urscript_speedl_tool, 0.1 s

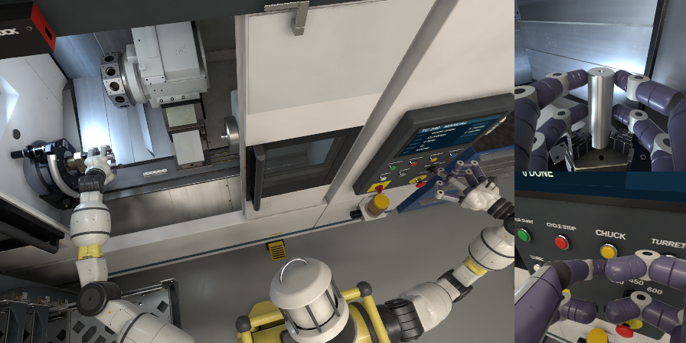R 842 1136 633, -53 26 81, 84 0 55, 0, tips 0 0 235, 29 18 173, -29 18 173, -29 -17 173. L -770 1406 824, -25 59 77, 14 81 -57, 34, tips 29 30 234, 29 -29 235, -29 -30 235, -29 31 235. Camera 2374, 3 88 47, 100 -3 0

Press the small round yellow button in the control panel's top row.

speedl(in_tool([0.000, 0.000, 0.000, 0.00, 0.00, 0.00]), a=5) # right
rq_move(255) # right
set_thumb([0.000, 0.000, 0.000]) # right
set_index([0.000, 0.000, 0.000]) # right
set_middle([0.000, 0.000, 0.000]) # right
set_ring([0.000, 0.000, 0.000]) # right
speedl(in_tool([0.000, 0.000, 0.000, 0.00, 0.00, 0.00]), a=5) # left
rq_move(237) # left
set_thumb([0.000, -0.108, -0.049]) # left
set_index([0.000, 0.156, -0.072]) # left
set_middle([0.000, 0.156, -0.069]) # left
set_ring([0.000, -0.148, -0.070]) # left
